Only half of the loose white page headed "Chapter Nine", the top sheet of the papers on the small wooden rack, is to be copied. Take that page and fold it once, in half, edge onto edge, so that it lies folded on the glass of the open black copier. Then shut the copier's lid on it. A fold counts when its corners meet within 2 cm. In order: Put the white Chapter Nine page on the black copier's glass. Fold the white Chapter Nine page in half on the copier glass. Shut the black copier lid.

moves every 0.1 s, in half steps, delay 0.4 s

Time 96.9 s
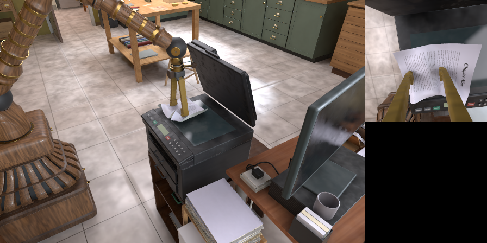C536 R488684527500600500552500414096

R500478500
R500468500500500500511
R504462499
R508462499500500500526
R510462497
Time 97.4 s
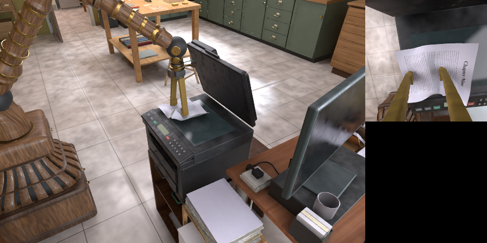C536 R488683527500600500552500414095

R510462497500500500535
R513462496
R510464497500500500525
R508472497
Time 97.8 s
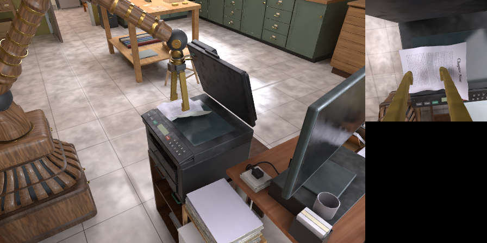C536 R490675527500600500552500414103

R506482499
R504490499
hold
hold
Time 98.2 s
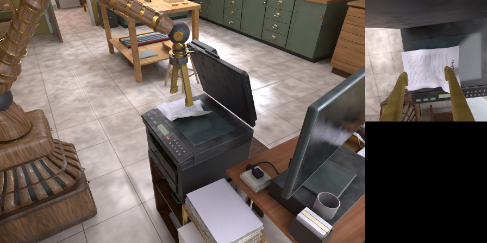C536 R492667526500600500552500414138

hold
R498500500500500500492
R498500498500500500475
R499502496
R497504494500500500460
R497504492500500500460
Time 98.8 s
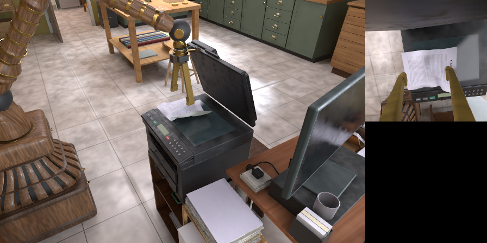C536 R493665526500600500552500414140

R497502492500500500460
R497504494500500500460
R497504494500500500460
R497506492500502500460
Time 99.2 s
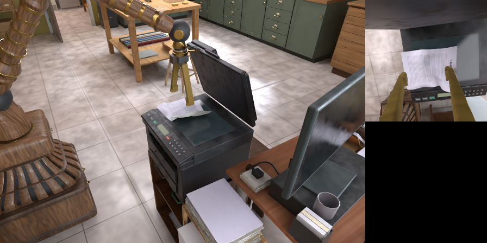C536 R492666525500600500552500414134

R495508491500502500460
R495510491500500502460
R495512489500500500460
R495512491500500500460
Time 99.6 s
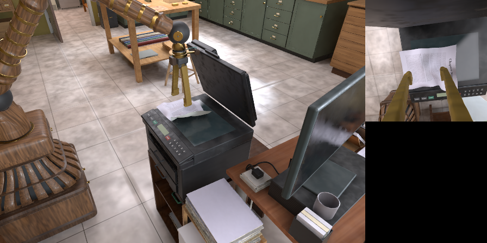C536 R492667524500600500552500414099

R495512491500500500460
R497512492498500500461
R497512492498500500460
R497512494500500500464
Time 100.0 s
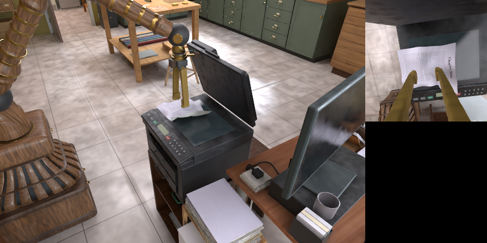C536 R491669521500600500551500414063

R497514494
R497518496
R498520498
R500516498
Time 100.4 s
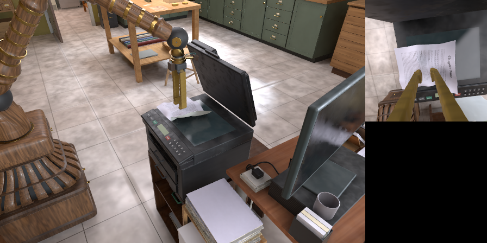C536 R490672519500600500551500414027

R500510500
hold
hold
hold
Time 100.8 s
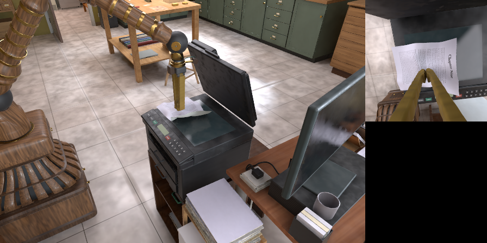C536 R489676518500600500551500414000

R500500500
R500502500
R500504500
R500504500
R500504500
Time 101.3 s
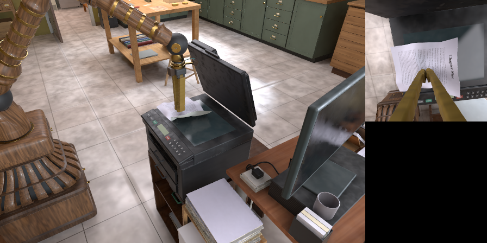C536 R489677518500600500551500414000

hold
R500504500
R500504500
R498504500
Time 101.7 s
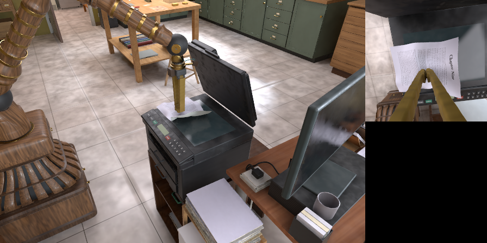C536 R489678518500600500551500414000

R500502500
R500504500
R500504500
R500504500
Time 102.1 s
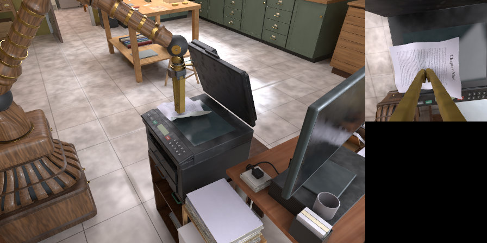C536 R489679518500600500551500414000

hold
R500504500
R500504500
R498504500
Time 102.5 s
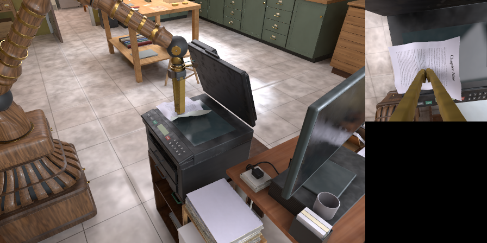C536 R489680518500600500551500414000

R498502500
R500504500
R500504500
R500504500
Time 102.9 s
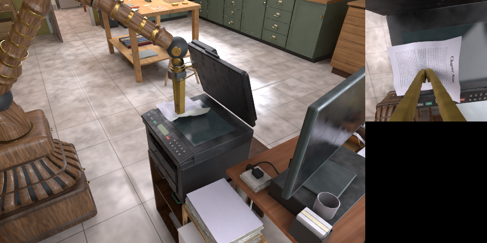C536 R489681518500600500551500414000

R500504500
R500504500
R500504500
R498506500
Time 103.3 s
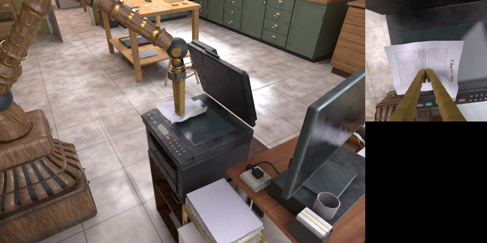C536 R489682518500600500551500414000

hold
R500504500
hold
hold
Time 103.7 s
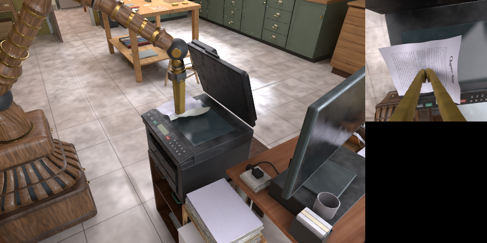C536 R489683518500600500551500414000

hold
hold
hold
hold
